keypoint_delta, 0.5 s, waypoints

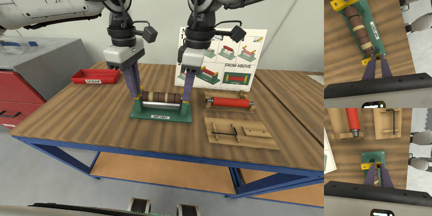R 90 253 310, 0 100 0, -34 0 -94, 16. L -100 253 331, 0 100 0, -34 0 -94, 17. Base. Head 6 46. Camera 375, 0 72 70, 100 0 0

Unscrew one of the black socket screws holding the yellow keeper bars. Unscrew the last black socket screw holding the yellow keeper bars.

R500500500495500483505499514 L501500500505500516494500484 B500500500
